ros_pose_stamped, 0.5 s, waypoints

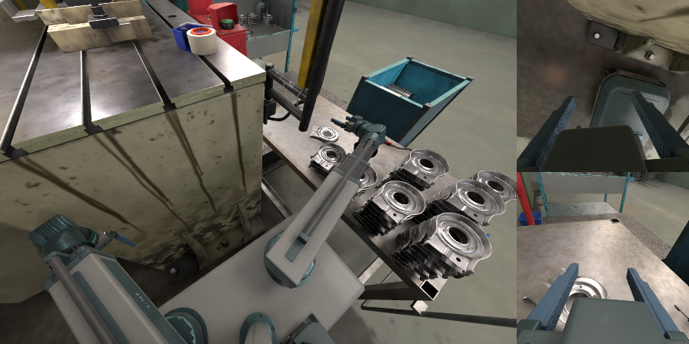R 389 -790 886, 85 -38 -38, -40 -91 1, 68. L 411 307 739, -10 -4 -99, 35 -94 0, 80. Camera 21 -42 1428, 49 -33 -81, -56 -83 0
right_pose: {position: {x: 0.3892, y: -0.7905, z: 0.8856}, orientation: {x: 0.813, y: -0.168, z: 0.545, w: 0.120}}
right_gripper: {position: 0.0682}
left_pose: {position: {x: 0.4108, y: 0.3066, z: 0.7392}, orientation: {x: 0.983, y: 0.178, z: -0.051, w: 0.012}}
left_gripper: {position: 0.0800}

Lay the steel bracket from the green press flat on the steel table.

finished: true
